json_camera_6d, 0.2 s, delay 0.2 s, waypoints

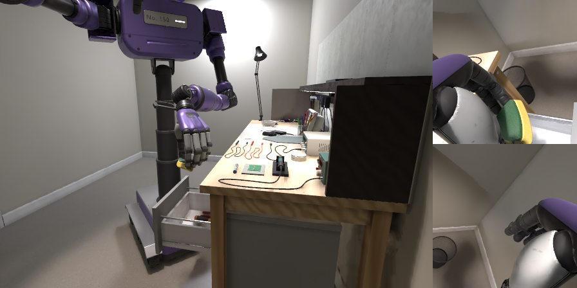R -204 -422 659, 1 97 23, 51 19 -84, 168, tips 26 -18 216, 37 182 218, 7 183 219, -22 184 213, -49 181 180. L -138 74 1055, -4 99 14, -45 -15 88, 75, tips 26 -29 218, 37 -131 220, 7 -130 219, -21 -125 213, -48 -128 191. Camera 674, -1 -97 -23
{"right": {"position": [-0.204, -0.422, 0.659], "rotation": [0.859, -0.124, 0.497, 0.512, 0.190, -0.838], "gripper": 0.168, "thumb": [0.026, -0.018, 0.216], "index": [0.037, 0.182, 0.218], "middle": [0.007, 0.183, 0.219], "ring": [-0.022, 0.184, 0.213], "little": [-0.049, 0.181, 0.180]}, "left": {"position": [-0.138, 0.074, 1.055], "rotation": [-0.893, 0.026, -0.450, -0.449, -0.145, 0.882], "gripper": 0.075, "thumb": [0.026, -0.029, 0.218], "index": [0.037, -0.131, 0.220], "middle": [0.007, -0.130, 0.219], "ring": [-0.021, -0.125, 0.213], "little": [-0.048, -0.128, 0.191]}}

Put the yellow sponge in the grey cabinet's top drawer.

{"right": {"position": [-0.203, -0.422, 0.659], "rotation": [0.859, -0.125, 0.497, 0.513, 0.188, -0.838], "gripper": 0.168, "thumb": [0.026, -0.018, 0.216], "index": [0.037, 0.182, 0.218], "middle": [0.007, 0.183, 0.219], "ring": [-0.022, 0.184, 0.213], "little": [-0.049, 0.181, 0.180]}, "left": {"position": [-0.143, 0.175, 1.080], "rotation": [-0.820, -0.025, -0.571, -0.561, -0.157, 0.813], "gripper": 0.060, "thumb": [0.027, -0.033, 0.218], "index": [0.036, -0.128, 0.218], "middle": [0.007, -0.129, 0.219], "ring": [-0.022, -0.126, 0.213], "little": [-0.048, -0.129, 0.191]}}
